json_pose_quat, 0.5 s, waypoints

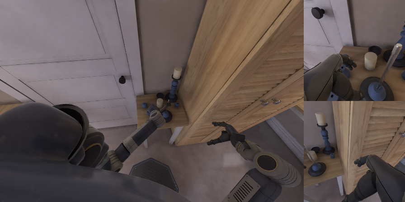R 382 -188 983, 9 49 -87, 98 -18 0, 96, tips 15 -12 123, 23 106 124, 6 106 125, -10 40 66, -22 39 60. L 489 142 825, 43 -23 -87, -47 -88 0, 66, tips 15 -6 124, 24 -87 125, 7 -87 125, -10 -40 66, -21 -40 59. Base. Camera 100 28 1495, 55 23 -80, 39 -92 0
{"right": {"position": [0.382, -0.188, 0.983], "rotation": [0.166, -0.741, -0.620, -0.197], "gripper": 0.096, "thumb": [0.015, -0.012, 0.123], "index": [0.023, 0.106, 0.124], "middle": [0.006, 0.106, 0.125], "ring": [-0.010, 0.040, 0.066], "little": [-0.022, 0.039, 0.060]}, "left": {"position": [0.489, 0.142, 0.825], "rotation": [0.061, 0.939, -0.233, 0.244], "gripper": 0.066, "thumb": [0.015, -0.006, 0.124], "index": [0.024, -0.087, 0.125], "middle": [0.007, -0.087, 0.125], "ring": [-0.010, -0.040, 0.066], "little": [-0.021, -0.040, 0.059]}, "base": [0.000, 0.000, 0.000]}

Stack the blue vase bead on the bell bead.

{"right": {"position": [0.382, -0.189, 0.983], "ring": [-0.010, 0.040, 0.067], "little": [-0.021, 0.039, 0.060]}, "left": {"position": [0.456, 0.225, 0.815], "rotation": [0.042, 0.954, -0.155, 0.253], "little": [-0.021, -0.039, 0.060]}}
